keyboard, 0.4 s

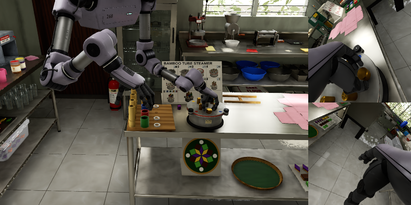R -67 392 830, 0 100 0, 99 0 -12, 96, tips 15 -12 123, 26 105 124, 5 106 125, -16 106 122, -40 102 103. L 314 678 1363, -1 100 2, -97 -1 -23, 39, tips 15 -20 125, 23 -74 125, 5 -74 126, -11 -40 66, -27 -37 60. Base. Camera 806, 0 43 90, 100 0 0

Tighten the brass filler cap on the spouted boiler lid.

L> a1 w1 q43 B 0 0 -0.1
